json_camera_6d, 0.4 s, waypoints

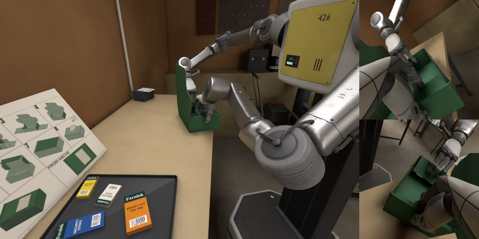R 73 -88 1002, 4 90 43, 20 42 -89, 3, tips 16 36 135, 25 55 136, 6 56 134, -11 57 131. L 120 -18 836, -1 79 62, 24 60 -76, 49, tips 12 -7 133, 25 -72 136, 9 -72 134, -11 -73 131. Camera 1263, -4 -90 -43
{"right": {"position": [0.073, -0.088, 1.002], "rotation": [0.978, -0.125, 0.166, 0.203, 0.415, -0.887], "gripper": 0.003, "thumb": [0.016, 0.036, 0.135], "index": [0.025, 0.055, 0.136], "middle": [0.006, 0.056, 0.134], "ring": [-0.011, 0.057, 0.131]}, "left": {"position": [0.120, -0.018, 0.836], "rotation": [0.972, -0.136, 0.192, 0.235, 0.604, -0.762], "gripper": 0.049, "thumb": [0.012, -0.007, 0.133], "index": [0.025, -0.072, 0.136], "middle": [0.009, -0.072, 0.134], "ring": [-0.011, -0.073, 0.131]}}

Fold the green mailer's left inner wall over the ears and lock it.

{"right": {"position": [0.074, -0.081, 1.005], "rotation": [0.979, -0.127, 0.161, 0.200, 0.412, -0.889], "gripper": 0.000, "thumb": [0.022, 0.078, 0.114], "index": [0.019, 0.031, 0.124], "middle": [0.006, 0.047, 0.130], "ring": [-0.011, 0.051, 0.129]}, "left": {"position": [0.120, -0.009, 0.842], "rotation": [0.972, -0.136, 0.192, 0.234, 0.482, -0.844], "gripper": 0.049, "thumb": [0.011, -0.008, 0.133], "index": [0.025, -0.072, 0.136], "middle": [0.009, -0.071, 0.134], "ring": [-0.011, -0.073, 0.131]}}
